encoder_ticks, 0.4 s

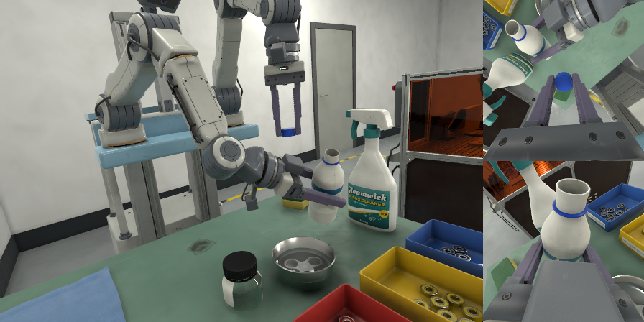R joints -10 60 91 100 54 -121, 817 104 115, 27 86 -43, 80 -46 -40, 59. L joints -14 28 91 0 61 150, 725 78 241, 0 0 -100, -69 -72 0, 30. Torso joints 741. Camera 1153 -321 321, -82 52 -23, 55 83 -11
1938,2727,3078,3189,2666,671,59,1894,2364,3085,2048,2739,3754,30,741

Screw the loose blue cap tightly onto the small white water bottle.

1873,2755,3041,3341,2556,417,49,1900,2372,3073,2052,2746,3746,0,741
